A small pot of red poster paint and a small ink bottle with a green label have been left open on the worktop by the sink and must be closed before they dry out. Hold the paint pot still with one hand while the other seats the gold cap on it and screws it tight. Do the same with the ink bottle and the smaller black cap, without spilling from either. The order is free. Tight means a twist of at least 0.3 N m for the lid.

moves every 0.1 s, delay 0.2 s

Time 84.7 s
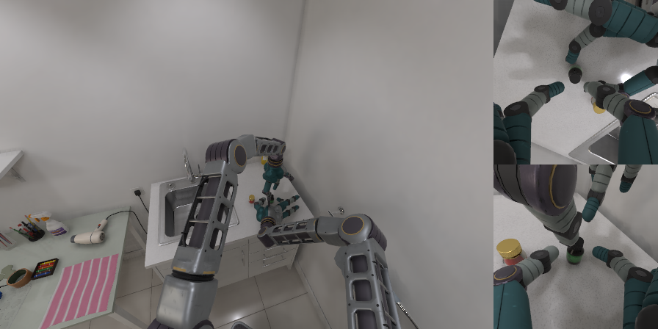C541 R539750452517535592598487487068t500451732i537665706m500547734r463664707e592643329 L541732459503600503442504419045t500538732i537336707m500464734r463336707e484598371

R497477472 L501470499
R496477473 L501481500
R497481479 L500492499
R499488487
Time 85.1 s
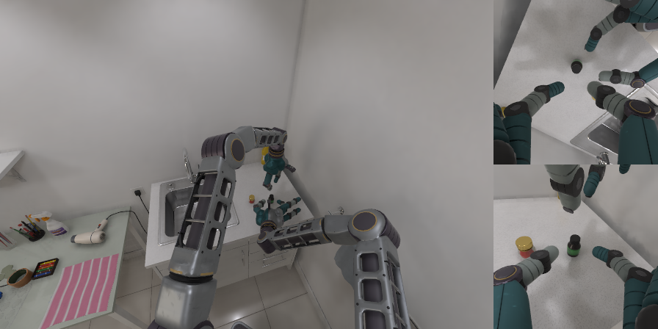C541 R538741440517535592598488487068t500451732i537664706m500547734r463664706e596634327 L541717460503600503442504419045t500538732i537336707m500464734r463336707e482590368

R500494494 L501499498
hold
hold
hold
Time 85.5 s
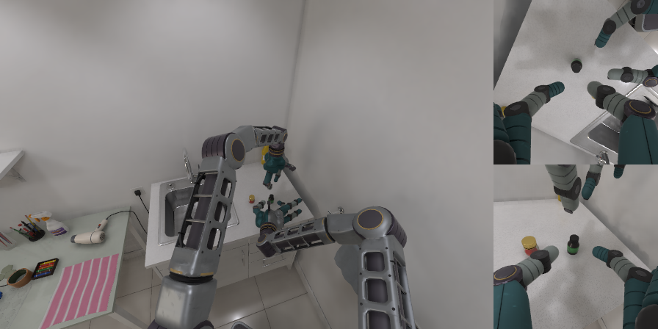C541 R537737436517535592598487487068t500451732i537664706m500547734r463664706e598630326 L541716460503600503442504419045t500538732i537336707m500464734r463336707e483590368

hold
hold
hold
hold
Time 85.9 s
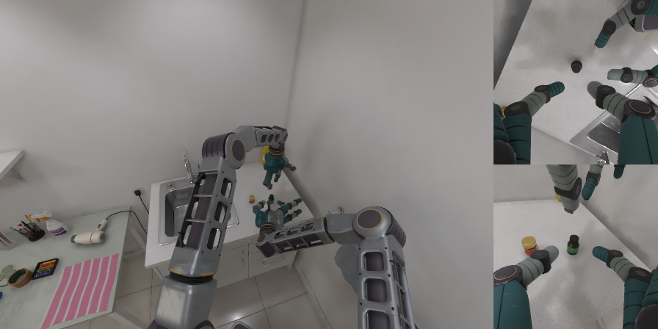C541 R537737436517535592598487486068t500451732i537664706m500547734r463664706e597630326 L541716460502600503442504419045t500538732i537336707m500464734r463336707e483590368

hold
hold
hold
hold
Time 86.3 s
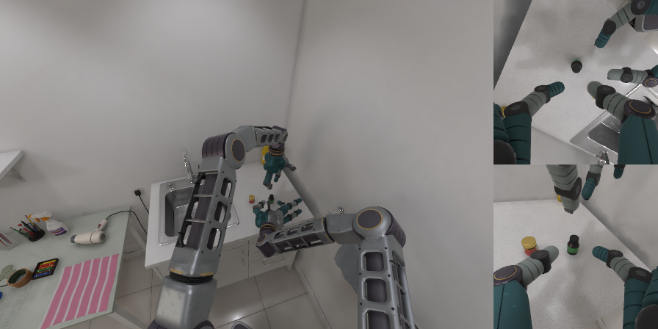C541 R537737436517535592598487486068t500451732i537664706m500547734r463664706e597630326 L541716460502600503442504419045t500538732i537336707m500464734r463336707e483590368

done
